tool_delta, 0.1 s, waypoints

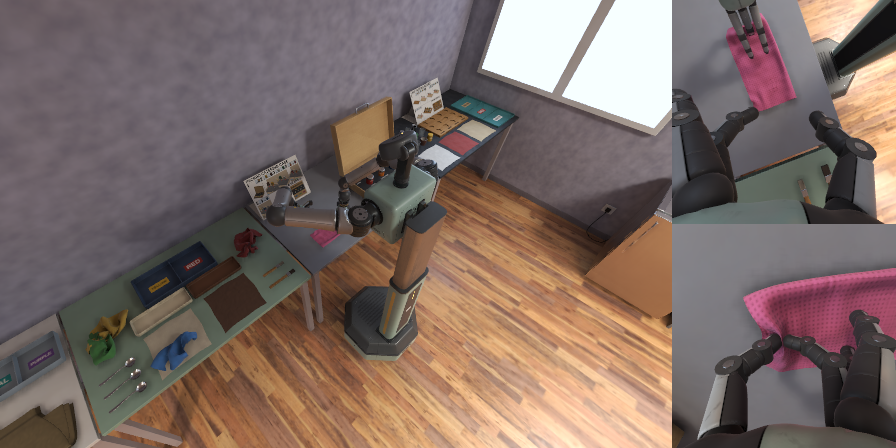R 31 1584 1388, -4 100 -4, -73 -5 -68, 0, tips 0 -11 143, 23 79 145, 0 6 142, -23 78 145. L -163 1386 1209, 48 86 16, 32 0 -95, 59, tips 0 39 145, 23 -101 131, 0 -38 147, -23 -101 131. Base. Camera 1618, -1 76 65, 100 1 0

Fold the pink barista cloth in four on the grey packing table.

R501507475505500500500t500515492i500500500m500479489r500500500 L499500500500500500501t500500500i500497497m500500500r500498498 B500500500
